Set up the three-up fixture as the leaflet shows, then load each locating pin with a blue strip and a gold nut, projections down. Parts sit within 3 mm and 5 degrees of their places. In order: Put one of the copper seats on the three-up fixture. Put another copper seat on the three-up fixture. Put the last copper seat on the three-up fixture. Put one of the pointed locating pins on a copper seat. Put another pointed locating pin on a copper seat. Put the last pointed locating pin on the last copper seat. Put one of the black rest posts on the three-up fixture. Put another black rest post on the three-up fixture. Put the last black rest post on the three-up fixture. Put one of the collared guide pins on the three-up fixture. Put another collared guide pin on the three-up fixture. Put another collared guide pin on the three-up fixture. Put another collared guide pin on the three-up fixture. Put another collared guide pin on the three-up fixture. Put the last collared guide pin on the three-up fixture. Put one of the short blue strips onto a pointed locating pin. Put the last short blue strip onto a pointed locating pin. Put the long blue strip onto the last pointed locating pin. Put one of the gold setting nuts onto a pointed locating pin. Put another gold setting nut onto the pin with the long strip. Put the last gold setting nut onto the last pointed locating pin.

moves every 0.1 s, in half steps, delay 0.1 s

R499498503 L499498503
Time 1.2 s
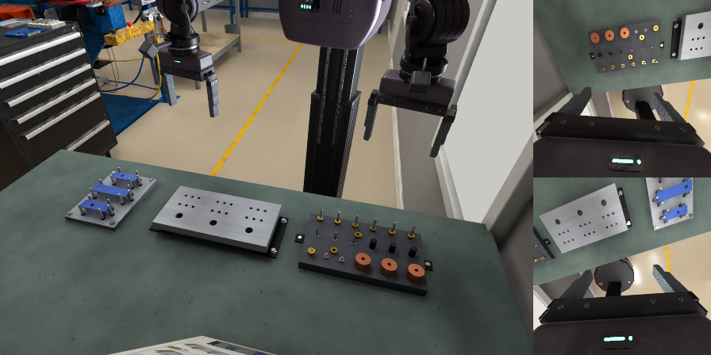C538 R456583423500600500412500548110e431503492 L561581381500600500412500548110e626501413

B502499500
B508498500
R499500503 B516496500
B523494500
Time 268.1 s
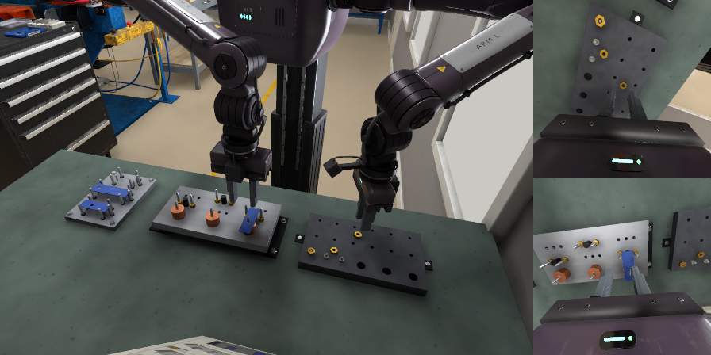C538 R485615379500600500595500470037e431514419 L550625373500600500497500600023e613522392

R447500511500520500500
R442498514500522500500e460494518
R435496513500526500500
R433496514500532500500
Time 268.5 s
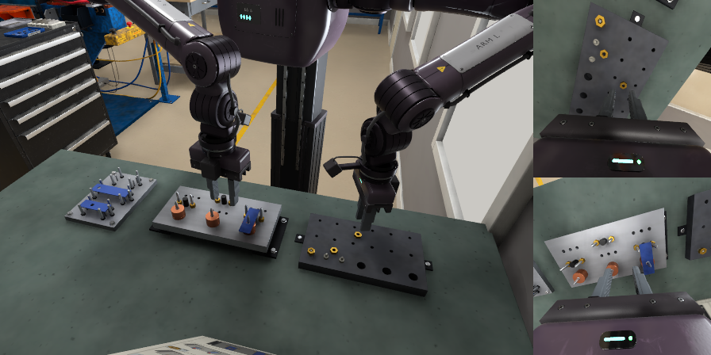C538 R474615381500600500590500457037e422513423 L550625373500600500497500600023e613522392

R433498514500534500500 L499498503
R437500512500534500500
R438500511500534500500
R441500512500532500500
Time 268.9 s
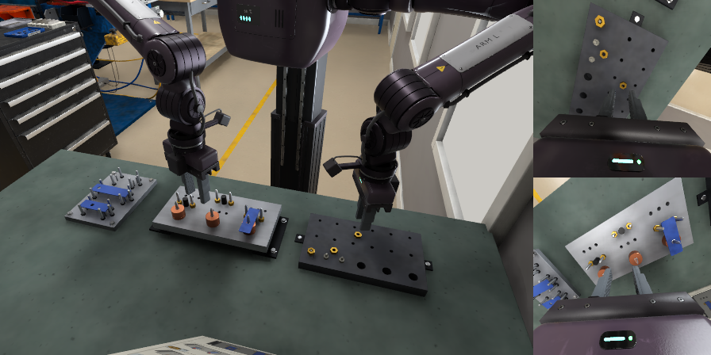C538 R459615384500600500576500435037e410513429 L550625373500600500497500600023e613522392

R442500509500532500500
R442500509500534500500
R445498510501534502500
R445496512501534502500e476498523
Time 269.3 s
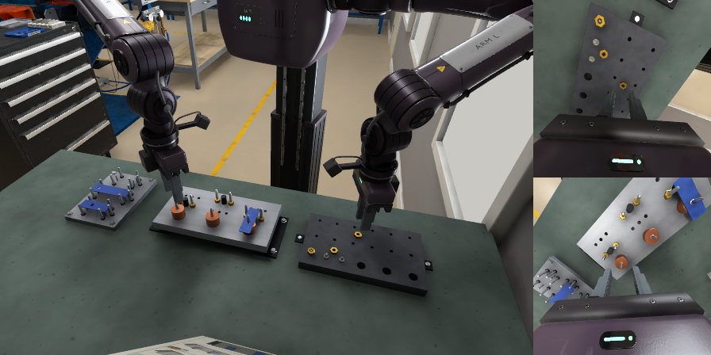C538 R446615385501600500557499418037e402515436 L550625373500600500497500600023e613522392

R445498512500534500500
R444500513500534500500
R442500514500534500500
R441498512498532501500
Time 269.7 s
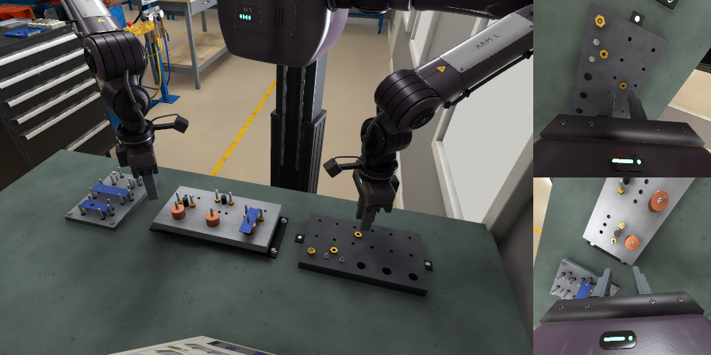C538 R434615387500600500533500406037e396515443 L550625373500600500497500600023e613522392

R439498513498532501500
R437498512500534500500
R433500514500534500500e484498526
R431500514500532500500
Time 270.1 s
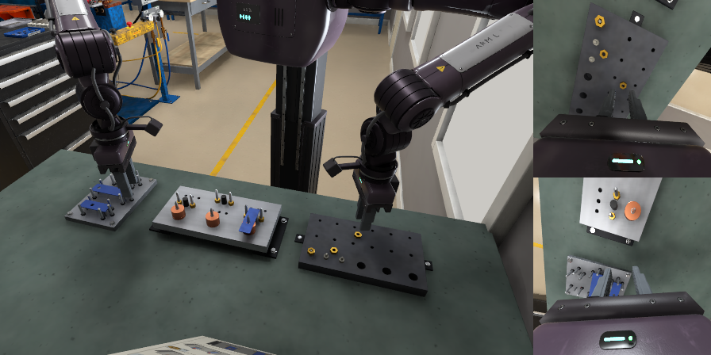C538 R420615390500600500508500400037e390516451 L550625373500600500497500600023e613522392

R435500513500528500500
R444502513500522500500
R452502511500518500500
R460508509500516500500
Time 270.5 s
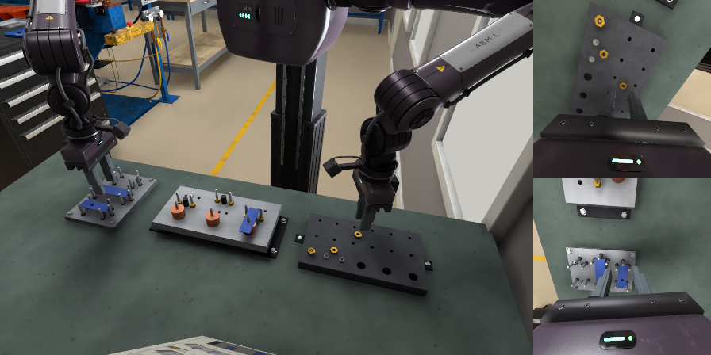C538 R406615392500600500486500401037e386516457 L550625373500600500497500600023e613521392

R470518506500512500500
R478526505500510500500
R487530504500508500500
R493532504
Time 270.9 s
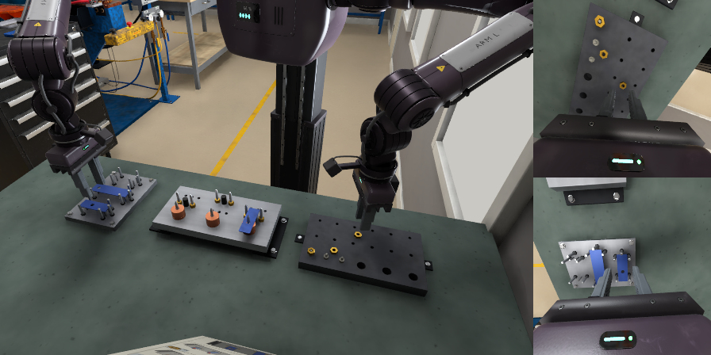C538 R399619393501600500476500403037e385518459 L550625373500600500497500600023e613521392

R497530504498502501500
R499524503
R499518503
R501510502
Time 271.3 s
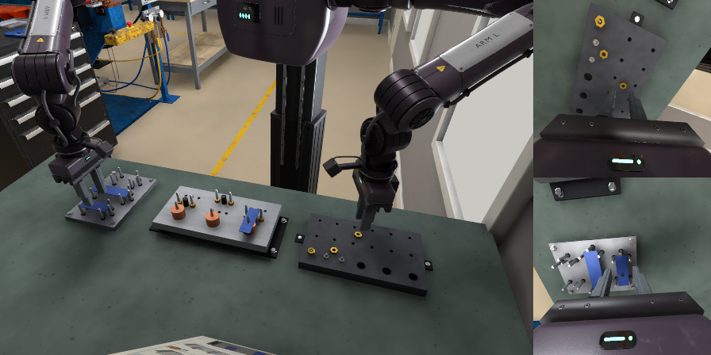C538 R398626394500600500474500404037e386521458 L550625373500600500497500600023e613521392

hold
R499500503
hold
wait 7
R502502504
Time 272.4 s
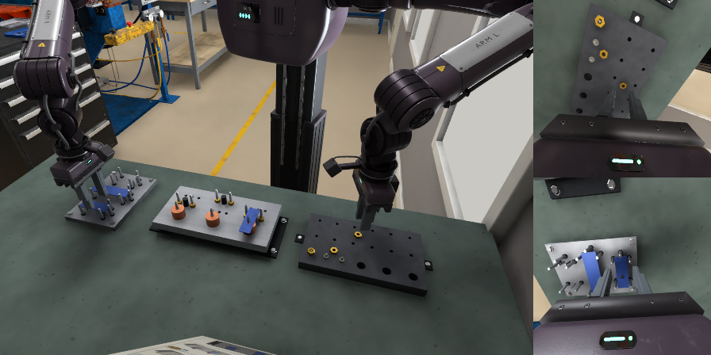C538 R398627394500600500474500404037e386522458 L550625373500600500497500600023e613521392

R502504504
R500504504
R499506503
R501508502
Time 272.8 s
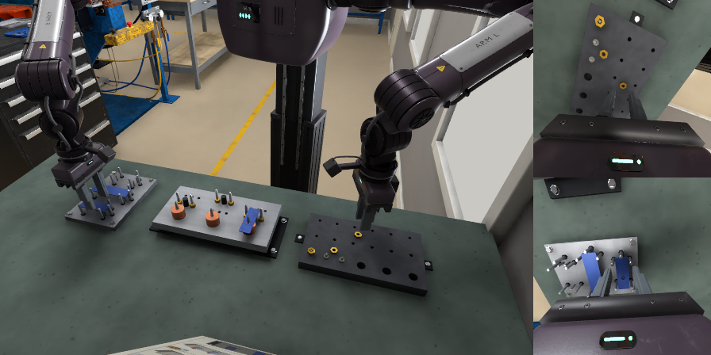C538 R398628394500600500474500404037e386523458 L550625373500600500497500600023e613521392

R501508502
R499506503
R499506503
R499508503
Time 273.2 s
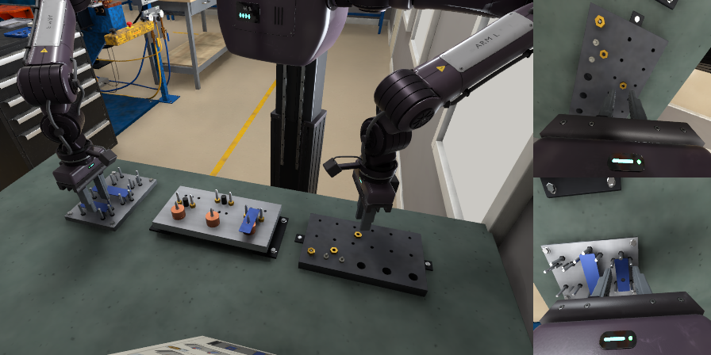C538 R398630394500600500474500404037e386524458 L550625373500600500497500600023e613521392

R499508503
R501508502
R501508502
R499506503
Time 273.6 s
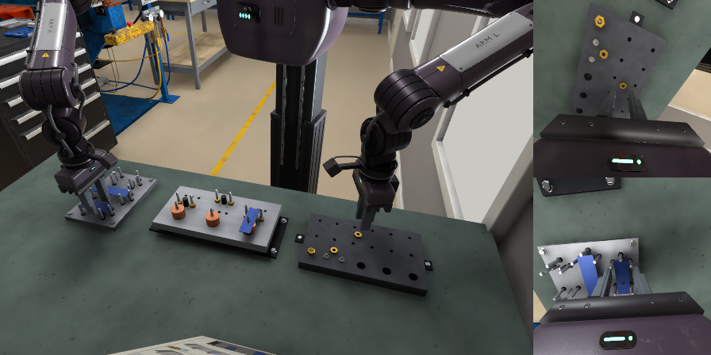C538 R398632394500600500474500404037e387525457 L550625373500600500497500600023e613521392

R499504503
hold
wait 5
R499498503500500500463
hold
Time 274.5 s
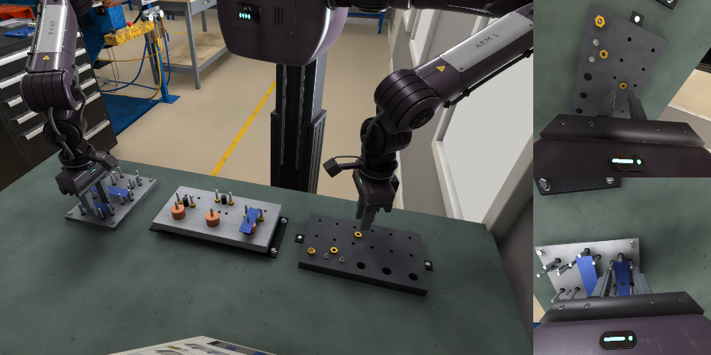C538 R398633394500600500474500404037e387525457 L550625373500600500497500600023e613521392

hold
hold
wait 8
R501496502
R499492503
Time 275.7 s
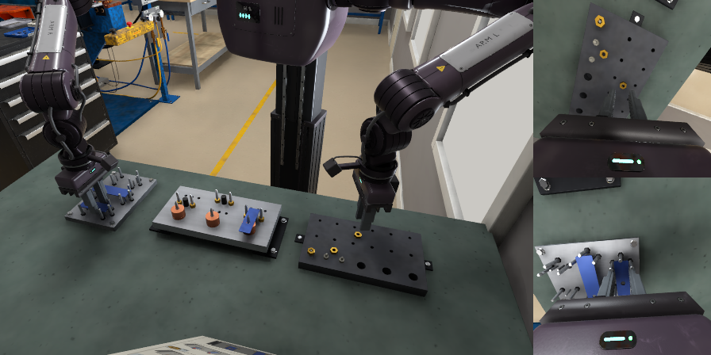C538 R398633394500600500474500404024e387525457 L550625373500600500497500600023e613521392

R499486503
R500484504
R502484504
R501482502e502484495
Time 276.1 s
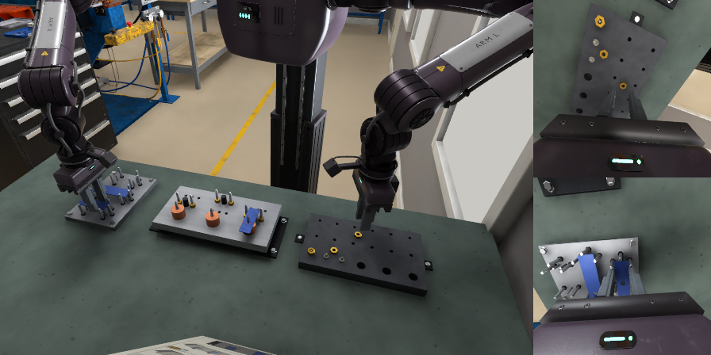C538 R398631394500600500474500403024e386524458 L550625373500600500497500600023e613521392

R499480503
R499480503
R502476504500496500500
R504470503500490500500
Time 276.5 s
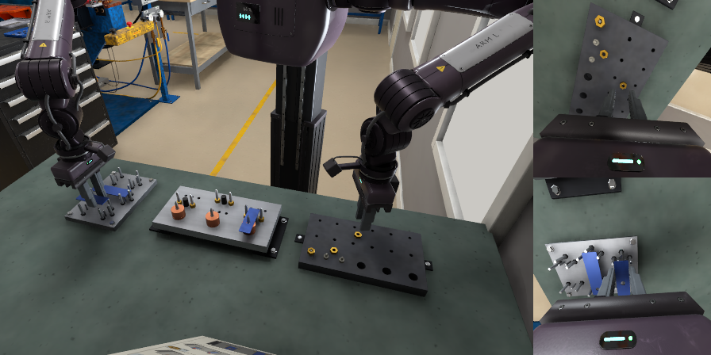C538 R398627394500600500474500404024e386521458 L550625373500600500497500600023e613522392

R510464502500484500500
R516460501500478500500
R525468501500474500500
R530476501500470500500
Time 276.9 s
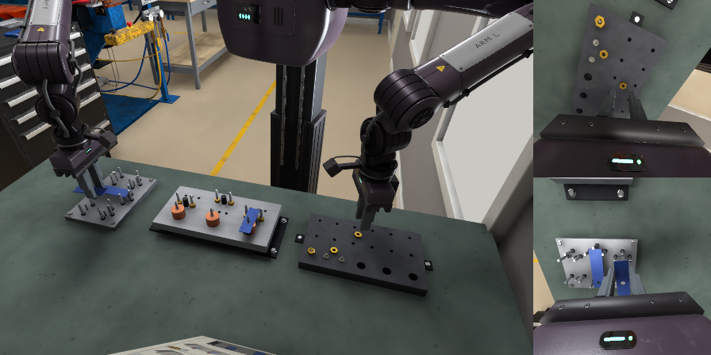C538 R400620394500600500486500401024e385517459 L549625373500600500497500600023e613522392

R534484501500468500500
R534490501500468500500
R535496503500468500500
R535498503500466500500
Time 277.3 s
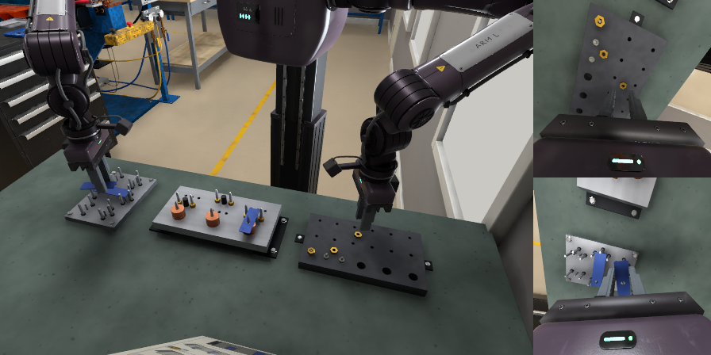C538 R407616393500600500510500400024e386515457 L550625373500600500497500600023e613522392

R534498501500466500500
R533498499500468500500
R533498499500468500500
R533498499500466500500e512490480
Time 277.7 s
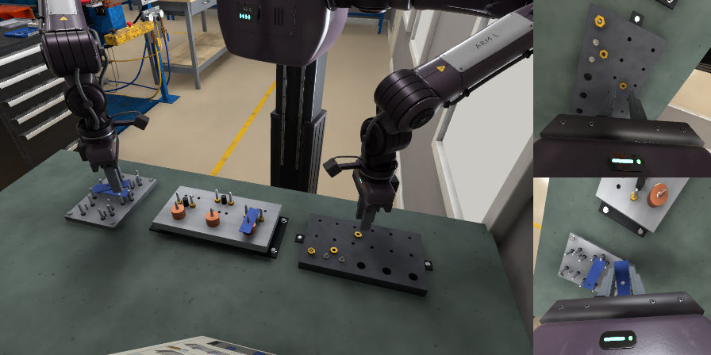C538 R415616393500600500535500406024e388514454 L550625373500600500497500600023e613522392

R531498500500466500500
R530498501500466500500
R530498501499468498500
R532498502499468498500
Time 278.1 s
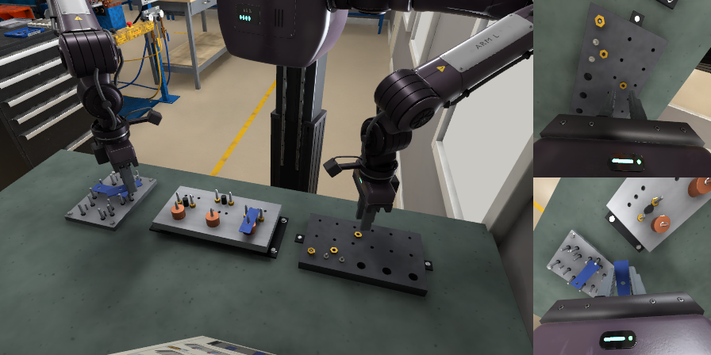C538 R422616392500600500558500419024e391512450 L550625373500600500497500600023e613522392

R532500502500466500500
R534500501500466500500
R537500502500468500500
R538498501500468500500
